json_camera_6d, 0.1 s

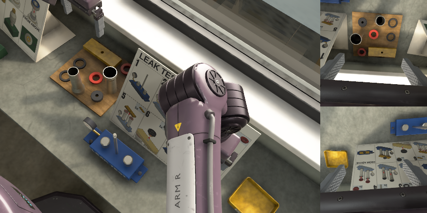R 80 95 646, -10 44 89, -79 -57 20, 110. L -209 -236 811, -10 44 89, -78 -59 21, 110. Base. Camera 970, 10 -44 -89
{"right": {"position": [0.080, 0.095, 0.646], "rotation": [-0.600, 0.689, -0.406, -0.794, -0.574, 0.200], "gripper": 0.110}, "left": {"position": [-0.209, -0.236, 0.811], "rotation": [-0.620, 0.673, -0.403, -0.778, -0.592, 0.209], "gripper": 0.110}, "base": [0.000, 0.000, 0.000]}

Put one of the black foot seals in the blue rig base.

{"right": {"position": [0.081, 0.098, 0.647], "rotation": [-0.545, 0.735, -0.402, -0.832, -0.531, 0.158], "gripper": 0.075}, "left": {"position": [-0.216, -0.233, 0.818], "rotation": [-0.668, 0.643, -0.375, -0.739, -0.632, 0.234], "gripper": 0.070}, "base": [0.000, 0.000, 0.000]}
